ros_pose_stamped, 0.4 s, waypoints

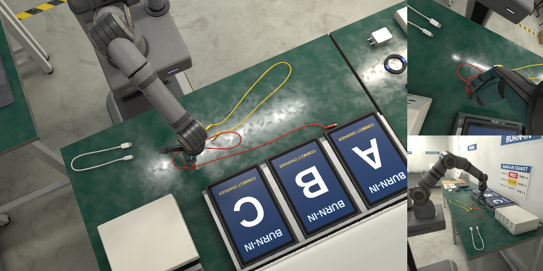R 515 34 878, 48 -31 -82, -75 34 -57, 1, tips 11 33 103, 20 48 105, 1 47 104. Base. Camera 870 15 2081, -33 8 -94, 40 91 -7
pose: {position: {x: 0.5150, y: 0.0344, z: 0.8779}, orientation: {x: -0.504, y: 0.809, z: -0.273, w: 0.128}}
gripper: {position: 0.0013}
thumb: {thumb_x: 0.0112, thumb_y: 0.0334, thumb_z: 0.1031}
index: {index_x: 0.0198, index_y: 0.0476, index_z: 0.1054}
middle: {middle_x: 0.0010, middle_y: 0.0470, middle_z: 0.1044}
base: {forward: 0.0000, left: 0.0000, turn_left: 0.000}

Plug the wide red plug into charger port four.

pose: {position: {x: 0.5105, y: -0.0442, z: 0.8773}, orientation: {x: -0.387, y: 0.813, z: -0.422, w: 0.110}}
gripper: {position: 0.0000}
thumb: {thumb_x: 0.0164, thumb_y: 0.0596, thumb_z: 0.0892}
index: {index_x: 0.0171, index_y: 0.0336, index_z: 0.0993}
middle: {middle_x: 0.0040, middle_y: 0.0340, middle_z: 0.0970}
base: {forward: -0.0001, left: -0.0002, turn_left: 0.000}
